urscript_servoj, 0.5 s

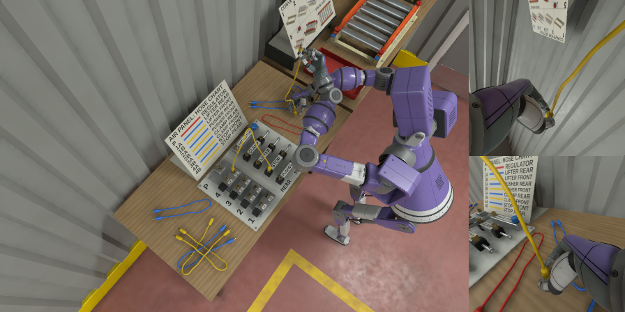R joints 88 36 -70 81 82 -47 34, 588 -48 855, -26 53 -81, 96 25 -15, 16, tips 15 25 124, 15 68 125, 6 44 73, -10 40 64. L joints 122 29 -84 111 -22 -61 -15, 611 -3 1335, 76 28 59, -35 94 0, 2, tips 16 -35 124, 17 -58 126, 7 -45 63, -10 -43 56. Torso joints 409. Base. Camera 210 895 2370, 28 -32 -90, -78 -62 -2
servoj([1.5283, 0.6341, -1.2170, 1.4084, 1.4254, -0.8172, 0.5869]) # right
rq_move(213) # right
set_thumb([0.015, 0.025, 0.124]) # right
set_index([0.015, 0.068, 0.125]) # right
set_middle([0.006, 0.044, 0.073]) # right
set_ring([-0.010, 0.040, 0.064]) # right
servoj([2.1337, 0.5023, -1.4608, 1.9432, -0.3870, -1.0632, -0.2625]) # left
rq_move(250) # left
set_thumb([0.016, -0.035, 0.124]) # left
set_index([0.017, -0.058, 0.126]) # left
set_middle([0.007, -0.045, 0.063]) # left
set_ring([-0.010, -0.043, 0.056]) # left
set_torso([0.409])
set_base([0.000, 0.000, 0.0000])

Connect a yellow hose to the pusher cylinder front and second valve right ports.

servoj([1.5326, 0.6413, -1.2243, 1.4297, 1.3961, -0.8165, 0.6106]) # right
rq_move(223) # right
set_thumb([0.015, 0.028, 0.124]) # right
set_index([0.015, 0.064, 0.125]) # right
set_middle([0.006, 0.044, 0.074]) # right
set_ring([-0.010, 0.040, 0.066]) # right
rq_move(255) # left
set_thumb([0.019, -0.060, 0.113]) # left
set_index([0.021, -0.032, 0.113]) # left
set_ring([-0.010, -0.042, 0.056]) # left
set_base([0.000, 0.000, 0.0001])
